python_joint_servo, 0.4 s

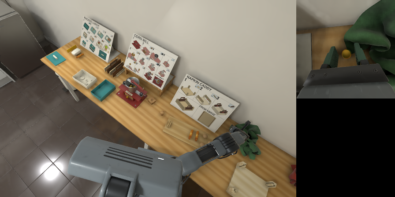R joints 53 72 62 71 24 84, 524 -503 24, 64 -22 -73, -33 -94 0, 46. Torso joints 595. Base. Camera -52 133 1121, 52 7 -85, 22 -97 5
arm.servo_j([0.931, 1.259, 1.087, 1.245, 0.416, 1.464])
arm.gripper.move(0.046)
torso.move(0.595)
base.move(0.000, 0.000, 0.000)

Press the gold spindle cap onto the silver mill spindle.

arm.servo_j([0.931, 1.256, 1.090, 1.246, 0.412, 1.468])
arm.gripper.move(0.006)
